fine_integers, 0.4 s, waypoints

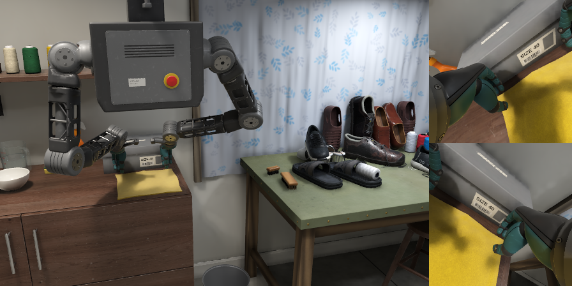R 430 -93 100, 4 -1 -100, 100 3 4, 28, tips 15 25 124, 21 68 125, 4 69 125, -12 69 122. L 423 108 101, 3 0 -100, -100 -3 -3, 28, tips 15 -25 125, 21 -68 125, 4 -68 126, -12 -69 122. Base. Camera -1293 112 749, 92 -24 -30, -25 -97 -1
43026,-9335,10006,21686,22265,388,2818,1489,2529,12435,2099,6839,12516,404,6855,12529,-1243,6905,12178,42328,10849,10109,-22432,21666,-281,2830,1453,-2495,12474,2097,-6824,12520,408,-6826,12551,-1247,-6917,12171,0,0,0

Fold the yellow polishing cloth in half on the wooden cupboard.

43048,-9296,7773,21689,22257,446,2785,1503,2515,12437,2097,6855,12519,407,6805,12544,-1247,6933,12183,42376,10875,7967,-22415,21653,-319,2789,1467,-2500,12475,2095,-6840,12524,411,-6806,12474,-1251,-6947,12176,2,21,-3
